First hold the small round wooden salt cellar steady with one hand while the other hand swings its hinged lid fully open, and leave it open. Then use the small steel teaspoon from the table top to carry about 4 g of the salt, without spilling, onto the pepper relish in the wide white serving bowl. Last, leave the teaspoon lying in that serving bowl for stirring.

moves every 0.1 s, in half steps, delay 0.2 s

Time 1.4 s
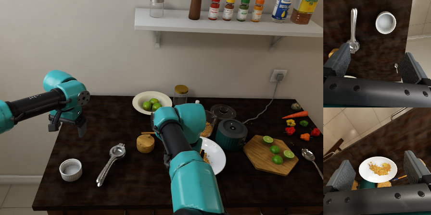C538 R527671393500600500404500527094 L426671427500600500404500526094

hold
R497504508502498500500 L497504506500506502500
R493512519504496501500 L492510517501512506500
R484526540506492499500 L485520534500526514500
R476538559510488499500 L478530554501540520460
R468550574514486500500 L474540571500550526460
R462558586518484500500 L471542581502558531460
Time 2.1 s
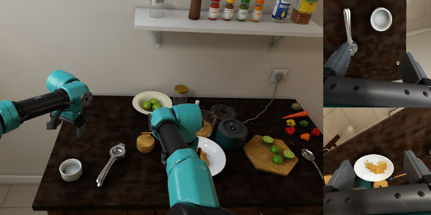C538 R525675399500600504402499522094 L424674432492600501409493541090

R461562594518482500500 L472546589504562533460
R461556592518482498500 L471544591504562531460
R463558594518482498500 L471546591502562533466
R461560596518480500500 L470544587504562533500
R460562598518480500500 L472546587504562533500
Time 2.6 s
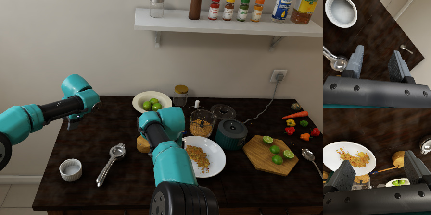C538 R514691423499598519400498506094 L416686455468594513449472581045

R461558594520482501500 L472544587504562531500
R461560596520482501500 L474546589504564533500
R461560596518482498500 L472544587504564533500
R463558590518482498500 L474546585502562533500
R464556584516484500500 L474546587504564533500
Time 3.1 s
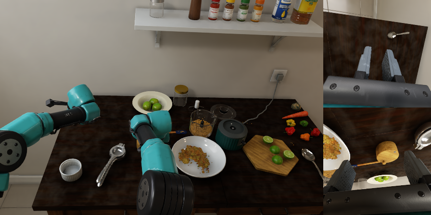C538 R504708449494594534401498488094 L408698479456582537513465593024

R473542563514488500500 L476544588504564531500
R482526542510492499500 L476544588504564531500
R491512523506496501500 L478544590504564531500
L477548594504564533500
L480544586504560531500
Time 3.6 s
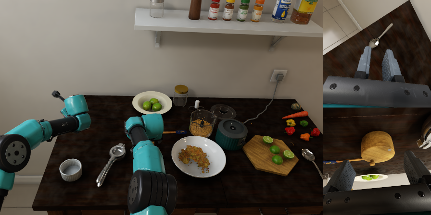C538 R496719466490590543403500476094 L401711502463568563571477566024

L484540574502556527500
L488528557501544520500
L491520539502530514500
L495510524503518508500
L497502510
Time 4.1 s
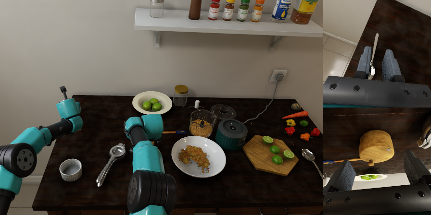C538 R496719466489589544403500476094 L396721522482561577597498524024

hold
hold
R500502502 L500502502
R499512506 L499510504
R499524510500502500500 L497522508
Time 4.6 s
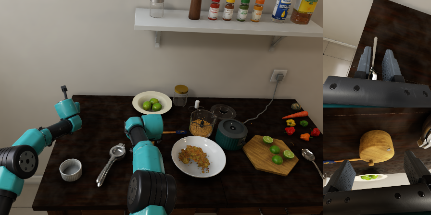C538 R496719466489589544403500476094 L395722524484560578598500519024

R500540516500504500500 L496536512
R499550520500504500500 L496542514
R499552524 L498542512500500498500
R497546524 L497536510
R498532516 L497524504
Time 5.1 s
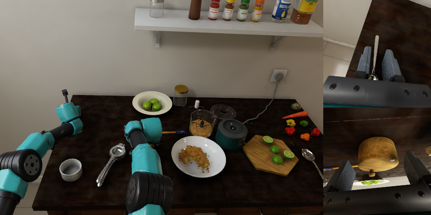C538 R496728470490589544402500478094 L394730526485560578598500519024

R497520510500500500485 L500514500
R499508506 L500506500
hold
hold
L500500500500500500476
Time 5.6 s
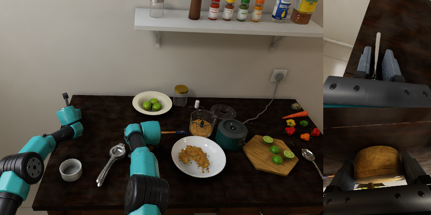C538 R495735474490589544402500478086 L394735527485560578598499520024

hold
R500502500500502498490
hold
R500502500500500500500
hold
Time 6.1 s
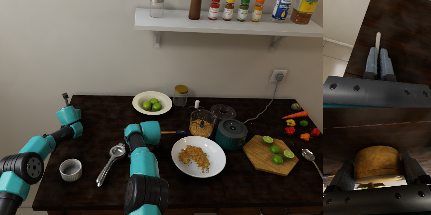C538 R495735474491589544402500479086 L394735527485560578598499520005

R500502498
R501500494500496500500
R502500488500492498500 L500498500
R503500478500486500500 L502492500
R505500466500480500500 L504482503502504502500
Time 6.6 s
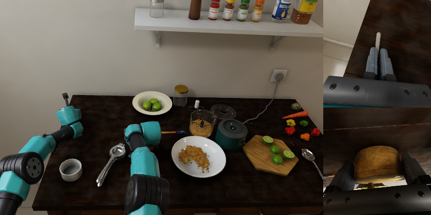C538 R495735473490589544403500477086 L394735527485560578598499520005

R510500457500474500500 L511468510508514503500
R512500453500472500500 L518456517513524506500
R513500451500472500500 L530454520519534509500
R511500449498470500500 L540456520523544509500
R511498451498468500500 L547460512521550509500
